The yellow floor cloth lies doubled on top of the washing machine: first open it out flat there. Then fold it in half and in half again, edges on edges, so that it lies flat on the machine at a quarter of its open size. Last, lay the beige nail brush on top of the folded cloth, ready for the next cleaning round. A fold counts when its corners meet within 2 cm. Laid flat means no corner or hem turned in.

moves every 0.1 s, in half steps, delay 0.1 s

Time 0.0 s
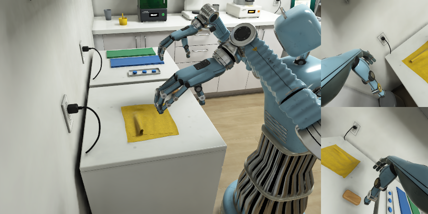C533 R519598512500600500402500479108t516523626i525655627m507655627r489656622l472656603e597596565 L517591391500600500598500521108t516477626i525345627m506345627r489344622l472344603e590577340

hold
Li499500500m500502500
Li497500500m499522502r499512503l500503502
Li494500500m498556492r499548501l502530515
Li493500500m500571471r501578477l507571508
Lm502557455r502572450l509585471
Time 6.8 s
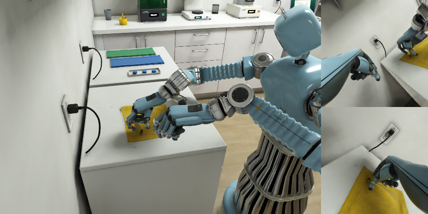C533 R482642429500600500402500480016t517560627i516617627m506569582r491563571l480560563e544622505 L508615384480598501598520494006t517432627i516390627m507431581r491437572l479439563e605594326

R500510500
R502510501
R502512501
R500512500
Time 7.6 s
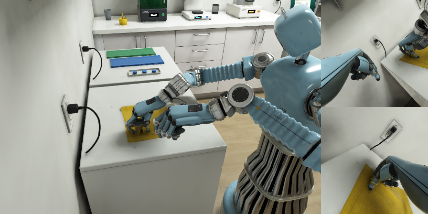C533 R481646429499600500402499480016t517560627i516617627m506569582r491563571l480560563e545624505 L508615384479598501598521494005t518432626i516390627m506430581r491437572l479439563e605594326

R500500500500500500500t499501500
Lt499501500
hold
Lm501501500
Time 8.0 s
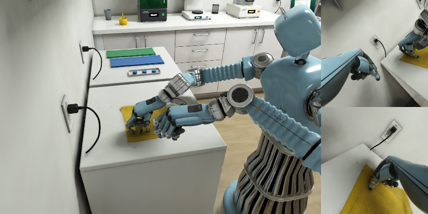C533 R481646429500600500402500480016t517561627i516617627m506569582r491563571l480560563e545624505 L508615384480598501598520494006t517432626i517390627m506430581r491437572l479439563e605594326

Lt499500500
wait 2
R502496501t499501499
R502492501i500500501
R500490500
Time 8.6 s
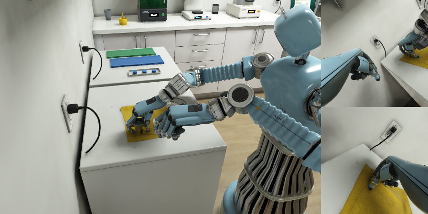C533 R482646429500600500402500480015t517562627i516617627m506569582r491563571l480560563e545624505 L508615384480598501598520494006t517433626i516390627m507431581r491437572l479439563e605594326

Rt499499500
Ri500500499
hold
Rt499502500i500498500
Rt500505499i500495500 Lt500500499m499500500
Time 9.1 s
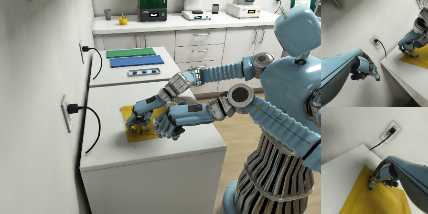C533 R481645429499600500402500480015t517561627i516617627m506569582r491563571l480560563e545623505 L508615384480598501598520494006t517433626i516390627m507431581r491437572l479439563e605594326

Ri500495500 Lt500500499
Rt499505499i500495500 Lt500501500
Rt499505501i500495500 Lt500502500
Rt499505500i500495500
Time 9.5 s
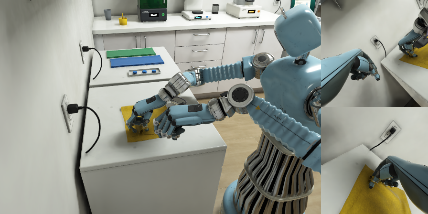C533 R481645429499600500402499480006t517567627i516610627m507569581r491563571l480560563e545623505 L508615384480598501598520494005t518432626i517390627m506431581r491437572l479439563e605594326

Rt499506499i500495500 Lt499500500
Rt499505499i500495500 Lm501500500
Ri500495500
Ri500495500 Lt499500500
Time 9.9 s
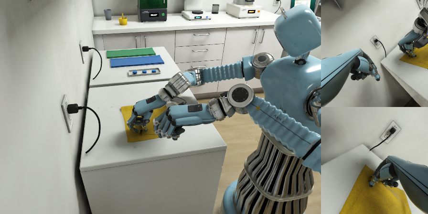C533 R481645429499600500402499480000t517573627i516606627m507569582r491563571l480560563e545623505 L508615384480598501598520494005t517432626i516390627m506431581r491437572l479439563e605594326

Ri501495500
Ri501495500
Rt499499501i501495500
Rt499497502i500495500
Ri500495500
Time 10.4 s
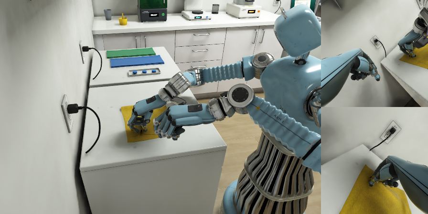C533 R481645429499600500402499480000t518573627i517602628m506568582r491563571l480560563e545623505 L508615384480598501598520494006t517432626i516390627m507431581r491437572l479439563e605594326

Ri500495500
Rt498497500i500495500
Ri500494500
hold
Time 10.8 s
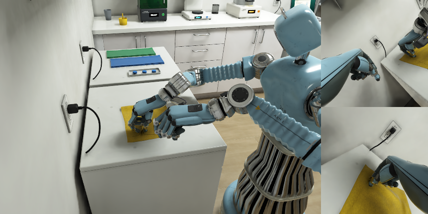C533 R481645429499600500402499480000t518572628i517599628m506567582r491563571l480560563e545623505 L508615384480598501598520494006t517432626i516390627m507431581r491437572l479439563e605594326

Ri501494499
Ri501494499
Ri501494499
Rt498500500i500498500 Lt500501500
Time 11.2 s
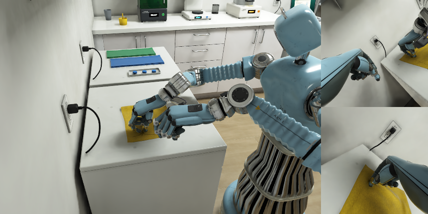C533 R481645429499600500402499480000t518571628i518594628m506567582r491563571l480560563e545623505 L508615384480598501598520494006t517432626i516390627m507431581r491437572l479439563e605594326

Rt499508498i500497499m501502499l500500499 Lm499500500
Rt499511497i501494498m501500497r500500496l501500497
Rt499511496i501492497m501499496l501500496
Rm500499496r500500496l501500496
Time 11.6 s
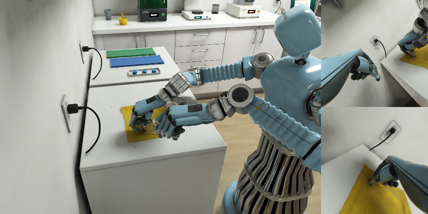C533 R481645429499600500402500480000t518576627i519592627m507569581r491563569l479561561e545623505 L508615384480598501598520494006t517433626i517390627m506431581r491437572l479439563e605594326

R501474506m500499496r499500496l501500497 L494502505500498500500
R500440514m500499496r499500496l501500497 L483508515499496497500t499500500
R498416520499500502500r499500496l501500497 L478512521499494494500t499499500m501500500
R496410527r500500496l500500497 L476514520499494494500
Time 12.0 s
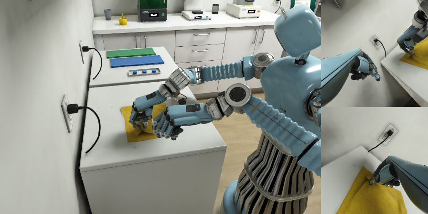C533 R481636431499600500402499480000t518576627i518592626m507568580r491562564l479561556e543618506 L505617386481598501598519496006t517433626i517390627m506431581r491437572l479439563e600596329

R497410537501500503500m501499496r500500496l500500497 L476514520501494496500
R495414545499500504500l500500497 L476516520501494496500t499500500
R493422556498500506500r499501498l500501497e505458538 L474514523499494494500
R492430565498500506500r499502498 L474514523499492494500
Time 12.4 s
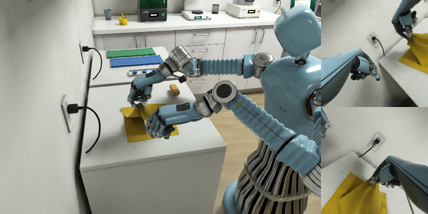C533 R480617440496600499402496480000t518576627i518592626m507568580r491562560l479561552e543609512 L500620391486599500599514501005t517432626i516390627m506431581r491437572l479439563e591598334

R492440575498500506500 L474516523501492496500
R489458582500500507500r500502499l501501499 L474516523501494496500
R489480590499500509500 L474514523501494496500
R489502592499500509500 L474514523501492496500
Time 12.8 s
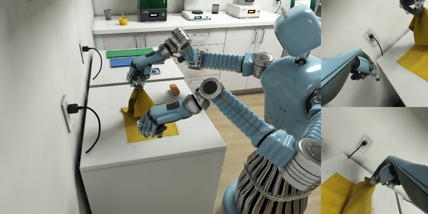C533 R478606457490600498403490480000t518576627i518592626m507568580r491564558l478563551e549606525 L494624396490600500599510506005t517432626i516390627m506431581r491437572l479439563e583599341

R488522591500500507500 L474514523501492496500t500501500
R488538587498500506500 L474516521501494496500
R490550581498500506500 L474516521499494497500
R491560572499500504500 L475514522499492497500
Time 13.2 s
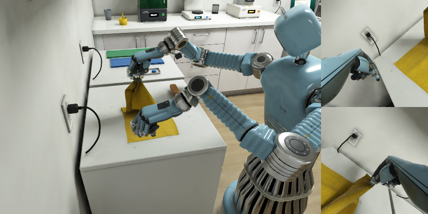C533 R475612477485599497403484480000t518576627i518592626m507568580r491564558l478563551e560611541 L488627401494600500599506512006t517433626i516390627m506431581r491437572l479439563e576601349

R492568565499500504500 L476512520501492496500
R492574560e551524545 L477514518501494496500
R493576559499502502500 L481512516499496497500
R493576556499502502500 L484510513499496497500
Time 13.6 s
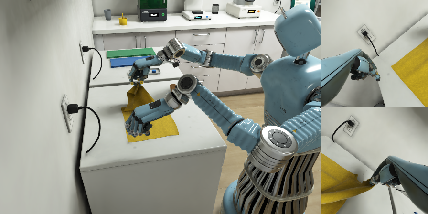C533 R473628492482598496404482480000t518576627i518592627m507568580r491564558l478563551e571617550 L483631405498600499599502517006t517433626i516390627m506431581r491437572l479439563e571602356

R494566547501500503500 L484508513501496498500
R495554538501500503500 L486508513501496498500m499500500
R497532525 L492504509
R502512508 L496500502500498500500e495492507
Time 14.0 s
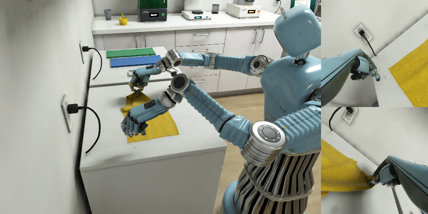C533 R472641502481598496404480480000t518576627i518592627m507568580r491564558l478563551e577622554 L480633408500600500598500519006t517433626i516390627m506431581r491437572l479439563e568602361

hold
hold
L502500501
Lt499499500m501500500
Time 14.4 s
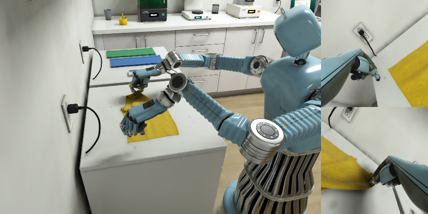C533 R472642502480598496404480480000t518576627i518592627m507568580r491564558l478563551e577622554 L479633408500600500598500520006t517433626i517390627m506431581r491437572l479439563e568601361

hold
R501500498
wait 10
Lt500501500
hold
Ri501494499m500499497r499501500
Rt498504499i500501500r499500502l501500502
Rt498498501i498510501m500501500r500499509l501498507
Rt498494502i498515501m500501501r500499507
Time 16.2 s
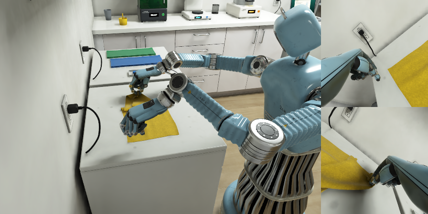C533 R472642502480598496404480480000t518576627i518593627m507568581r490564559l479563552e577622554 L479633408500600500598500520006t517433627i516390627m506431581r491437572l479439563e568601361

Ri498514500r500500510l501499508
Ri499507500
Rr500499504l501499504
Rr500500502l501500502
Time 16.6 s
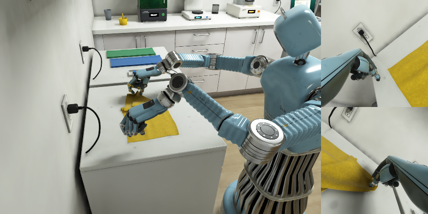C533 R472642502480598496404480480002t517570629i516609628m506569582r491563571l479561562e577622554 L479633408500600500598500520006t517433627i516390627m506431581r491437572l479439563e568601361

hold
hold
hold
hold
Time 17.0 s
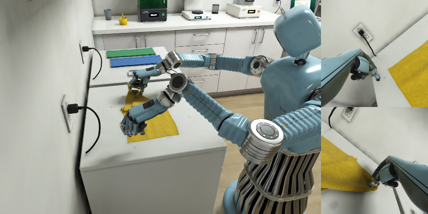C533 R472642502480598496404480480003t517570629i516609628m506569582r491563572l479561563e577622554 L479633408500600500598500520006t517433627i516390627m506431581r491437572l479439563e568601361

R499490502
R498462506
R496442519499502502500
R492444546500508500500
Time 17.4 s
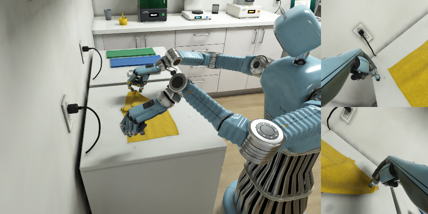C533 R471635504480598496404479481003t517570629i516609628m506569582r491563572l479561563e577618555 L479633408500600500598500520006t517433627i516390627m506431581r491437572l479439563e568601361

R486460566500512500500
R484476576500514500500
R484488579500516500500
R485490575500516500500
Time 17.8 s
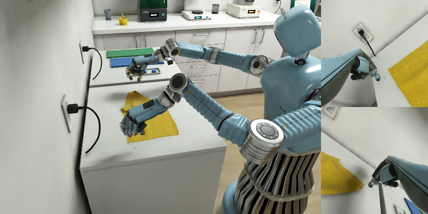C533 R468629520480598498402480491003t517570629i516609628m506569582r491563572l479561563e579613557 L479633409500600500598500520006t517433627i516390627m506431581r491437572l479439563e568601361

R487492561502514501500
R494496533
hold
hold
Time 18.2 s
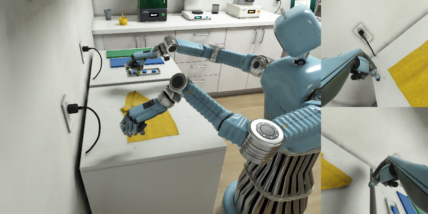C533 R466628529480598499402480497003t517569629i516609628m506569582r491563572l479561563e580612557 L479633409500600500598500520006t517433627i516390627m506431581r491437572l479439563e568601361

R500500500
hold
hold
hold
Lm499500500
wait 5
Lt499499500m501500500
hold
hold
hold
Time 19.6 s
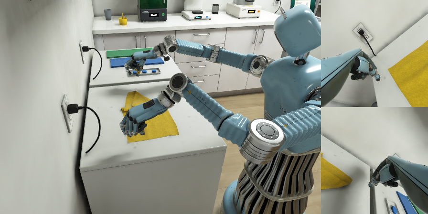C533 R466628529480598500402480497003t517569629i516609628m506569582r491563572l479561563e580612557 L479633408500600500598500520005t518432626i516390627m506431581r491437572l479439563e568601361

hold
hold
hold
hold
hold
hold
hold
hold
hold
hold
hold
hold
hold
hold
hold
hold
hold
hold
hold
hold
Lt500501499
hold
hold
Lt500501500
hold
hold
Lt499501500
hold
hold
hold
hold
hold
hold
hold
hold
hold
hold
hold
hold
hold
hold
hold
hold
hold
hold
hold
hold
hold
hold
hold
hold
hold
Lt499500500
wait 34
Lm499500500
hold
hold
hold
hold
hold
hold
Lm501501500
hold
hold
Lm501500500
hold
hold
hold
Lm499500500
hold
hold
hold
hold
hold
hold
hold
hold
R496522468500508490500 L490514525t500501500i500499500
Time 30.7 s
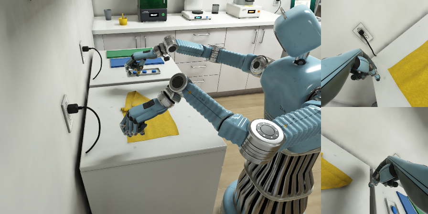C533 R466628529480598500402480497003t517569629i516609628m506569582r491563572l479561563e580612557 L479633408500600500598500520006t517433626i516390627m506431581r491437572l479439563e568601361

R488544436500514478500 L479532548
R484552425500516476500 L475542551t499500500m501500500
R487550430499516477500 L482540543t499500500
R494546452499510484500 L492536526
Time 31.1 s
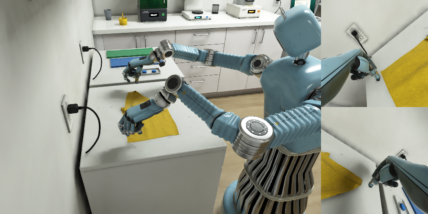C533 R464638516495600500400495507003t517569629i516609628m506569582r491563572l479561563e566617547 L475640418501600500598499520007t517433626i516389627m507431581r491437572l479439563e564605370

R498544474500504493500 L498534510
R500538490 L501528503
R501526498 L500520500m499500500
R502514501500500500500 L501510498
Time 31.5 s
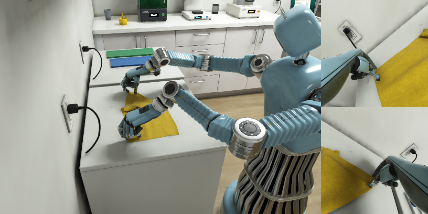C533 R463646511500600500401500511003t517569629i516609628m506569582r491563572l479561563e565620544 L474647420500600500598500520006t517433626i517389627m507431581r491437572l479439563e563609372

R500514500 Lm501500500
Lm501500500
Lt499500500
Li500500501
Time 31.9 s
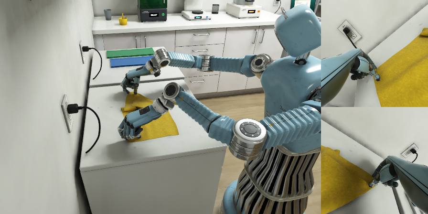C533 R463646511500600500401500511003t517570629i516609628m506569582r491563572l479561563e564620544 L475647420499600500598501520007t517433626i516389627m507431581r491437572l479439563e564609371

Rt498500500
Rt498500499 Lt498501500i499500501
hold
L500508500
hold
R502510501 Li500500502
Rt498499500
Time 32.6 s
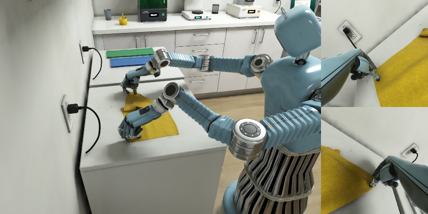C533 R463646511500600500401500511003t517570628i516609627m506570581r491563572l479561563e564621544 L474647420499600500598501520007t517433626i516389627m507431581r491437572l479439563e564609372

hold
Lt499500500
Rt497499500
hold
Li501500500
Ri499499500
hold
Rt498498500 L501508498
hold
Rt498497501
Li499499501
Rt498498500i500499500 L500508500
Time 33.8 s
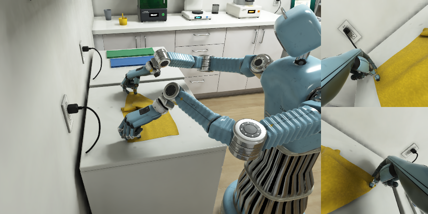C533 R463646511500600500401500511004t516569628i516609627m506570582r491563572l479561563e565620544 L474647420499600500598501520006t517433626i517389627m507431581r491437572l479439563e564609371

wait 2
Ri500499500
Rt497499500i500499500
Ri500500499
Ri500500499
Ri499500500
Ri500500501
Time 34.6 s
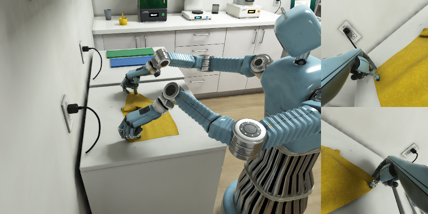C533 R463646511500600500401500511005t516568628i516609627m506570582r491563572l479561563e565621544 L474647420499600500598501520006t517433626i516389627m507431581r491437572l479439563e564609371

Rt498499500
Ri500499500
hold
hold
Li500499501
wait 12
Rt499502498i500495500 Lt499498501i500504500
Rt500506498 Lt499495500i500505500
Ri500495500 Lt499494500i500505500
Rt500506499i500495500 Li500505500
Li500505500
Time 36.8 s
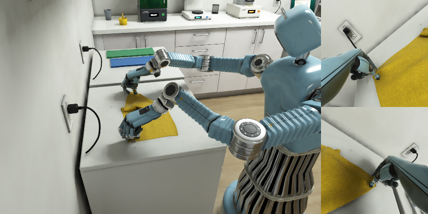C533 R463647511500600500401500511000t517571627i516606627m506570581r491563572l479561563e565621544 L474647420499600500598501520000t517427627i516393627m507431582r491437572l479439563e563609372

hold
Rt499499501i501496501 Li501505501
Rt498496501i500496500 Lt498495499
Ri500495500 Li501505501
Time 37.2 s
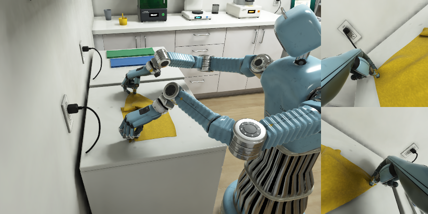C533 R464646511500600500401500511000t518574627i517604628m506568582r491563572l479561563e565621544 L474647420499600500598501520000t518423626i517396627m507433582r491437572l479439563e563609372

Ri500495500 Lt498497500i500505500
Lt498504500i500505500
Ri501495500 Lt498501500i500505500
Ri501494500 Lt498494498i500505500
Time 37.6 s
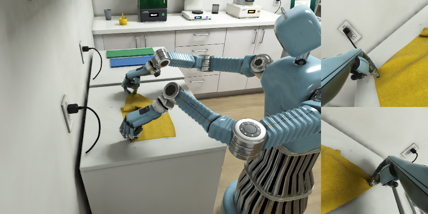C533 R463646511500600500401500511000t517572627i517601628m506568582r491563572l479561563e565620544 L474647420499600500598501520000t518424627i517400627m507430582r491437572l479439563e563609372

Lt498500499
Ri500494500 Lt498500500i500504501
Ri500494500 Lt498497499i501504501
Ri500494500 Lt498504500i501504500
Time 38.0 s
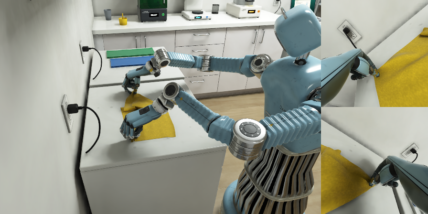C533 R463646511500600500401500511000t517572627i518596628m506568581r491563572l479561563e565620544 L474647420499600500598501520000t518421626i518403627m507432582r491437572l479439563e563609372

Ri501494500 Lt498503500i500499500
Rt499509497i501493497m501501499r500500498l501500498 Lt498497499i499499500
Rt500516495i502487495m501499496r500499496l501500496 Lt498498500
Rt500520493i503483492
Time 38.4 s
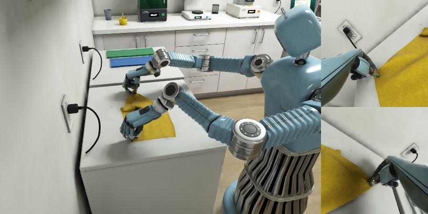C533 R464646511500600500401500511000t518575627i519591627m507569581r491563570l480561561e565621544 L475647420499600500598501520000t518421626i518403627m507431582r491437572l479439563e563609372

Ri503484494m500499496r500500496l501500496 Lt498504500
Rm500499496r500500496l501500497 Lt498497499
Rr500500496l501500497 Lt498499500
Rm501499496r499500496l500500497 Lt498498500
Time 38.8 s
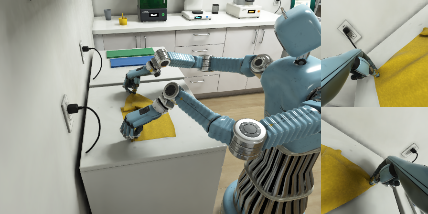C533 R464646511500600500401500511000t517576627i519591627m507570580r491562566l480561557e565621544 L475647420499600500598501520000t518421626i518403627m507431582r491437572l479439563e564609372

Rr499500496l500500497 Lt498502500
Rr499500496l500500497 Lt498495498
Rm500499496l500501497
Rr500501497 Lt498496499
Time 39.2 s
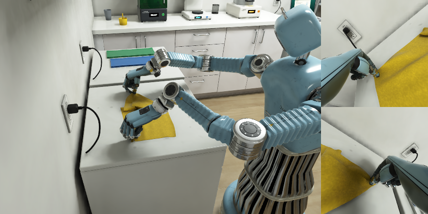C533 R464646511500600500401500511000t517576627i519591627m507570579r490562560l478562552e565621544 L475647420500600500598500520000t518420626i518402627m507430582r491437572l479439563e563609372

Rl500501498 Lt498497499
Rm501499496r500502498 Lt498496499i500499501
hold
Rr499502499 Li500505499m500502499r500500498l501500499
Rm500499496 Lt499490496i502512497m500501496r500500496l501500496
Lt500485494i503518494
Lr499500496l501500496
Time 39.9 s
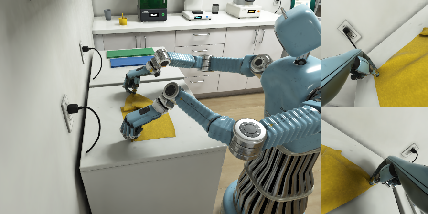C533 R464646511500600500401500511000t517576627i519591627m507571579r490564558l478563551e565621544 L474647420499600500598501520000t518419626i518403627m507430581r491437569l480439560e563609372

Rm501499496 Lm500501496r499500496l501500497
Lt499483493i503519494m500501496r499500496l500500497
Lt500483493r500500496l500500497
Rm500499496 Li504520494r500500496l500500497
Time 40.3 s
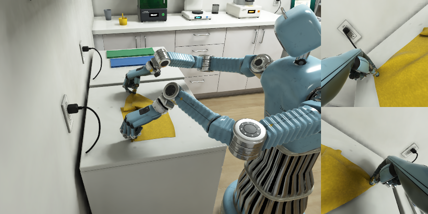C533 R464646511500600500401500511000t517576627i519591627m507571578r490564558l478563551e565621544 L474647420499600500598501520000t518418626i518403627m507429580r491438565l479439556e563609372

Lm501501496r500500496l500500497
Lt500482492i504521494l500499497
Lr499499498l500499497
Rm501499496 Lr499498498
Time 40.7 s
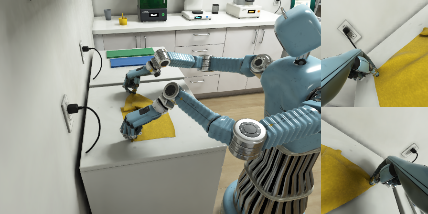C533 R464646511500600500401500511000t517576627i519591627m507571578r490564558l478563551e565621544 L474647420499600500598501520000t518418626i518403627m507429580r491438560l478438553e563609372

Lm500501496
Lr500498499
Rm500499496 Lr500498499
Lm501501496
hold
Rm500499496
hold
Rm500499496
Rm500499496
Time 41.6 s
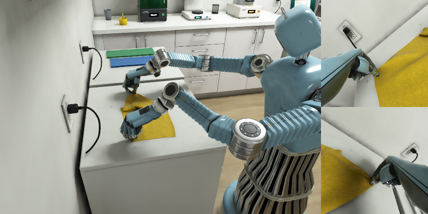C533 R464646511500600500401500511000t517576627i519591627m507572573r490564558l478563551e565621544 L474647420499600500598501520000t518418626i518403627m507431580r490435558l478437551e563609372

hold
Rm500500496
hold
Rm500499497
hold
hold
Rm500498498
hold
hold
hold
Rm500498498
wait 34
R512478504501498503500t501515494i503485494 L518474495500500500500t499483493i503520494e506482485
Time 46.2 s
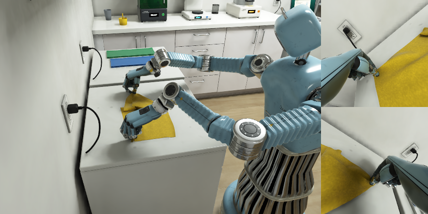C533 R464646511500600500401500511000t517577627i519591627m507571570r490564558l478563551e565621544 L474647420499600500598501520000t518418626i518403627m507431580r490435558l478437551e563609372

R526444508501496506500t501513495i503487495 L537442492498500503500t499485494i503518495e510466468
R536418511500494507500t500512496i502488496m501499497 L549416493497500508500t499486494i500515495
R541416511500494507500t500511496i500489496e528454534 L552414492498500506500t499486494i497514495m500501496
R540416513500494507500t500510496i498490496 L555418492498500506500
